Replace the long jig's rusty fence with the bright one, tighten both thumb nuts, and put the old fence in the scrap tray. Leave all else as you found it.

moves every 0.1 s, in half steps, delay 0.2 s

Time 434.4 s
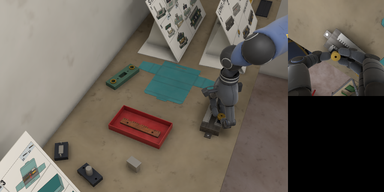C544 R567737466500600499480501598018t500476659i515516660m485516660e671634506

R501496498
hold
hold
R501496498500514500500
R500496500500530500500e503502502
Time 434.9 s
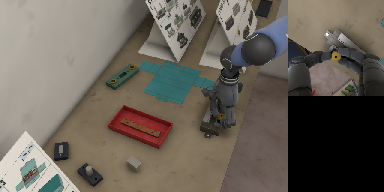C544 R567737465500600500480500598015t500478658i515515660m485516660e671634506

R500496500500538500500
R501498498500542500500
R500498500500548500500
R500498500500554500500e502506504
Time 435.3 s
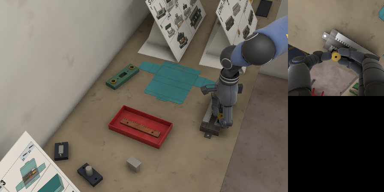C544 R567737466500600500498500600015t500478659i515515660m485516660e671634506

R501498498500558500500
R501498498500562500500
R500498500500566500500e501508510
R500498500500570500500
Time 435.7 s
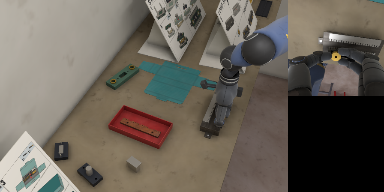C544 R567737466500600500538500593015t500478659i515515660m485516660e670635507

R500498500500574500500e502508508
R500498500500578500500
R501498498500578500500
R501498498500580500500e500506507
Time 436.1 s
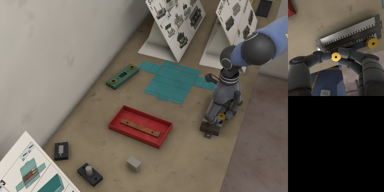C544 R567737466500600499579501561015t500478659i515514660m485516660e670636508

R501498498500582500500
R501498498500582500500
R500498500500582500500e500508507
R501498498500584500500
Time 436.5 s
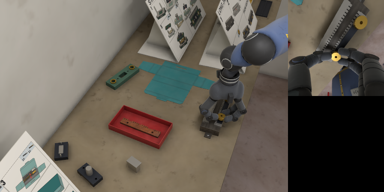C544 R567737466500600500600500504015t500478659i515515660m485516660e669637509

R501498498500584500500
R501498498500582500500e498506506
R501498498501580498500
R501498498500580500500
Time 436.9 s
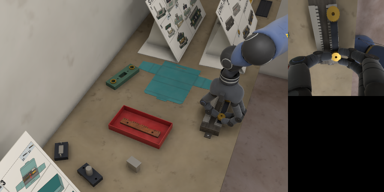C544 R567737466499600500582500443015t500478659i515515660m485516660e668639511

R501498498500578500500e502510508
R501498498500576500500
R500498496500574500500i500493497m500490495e500506504
R500498496500570500500e503500499
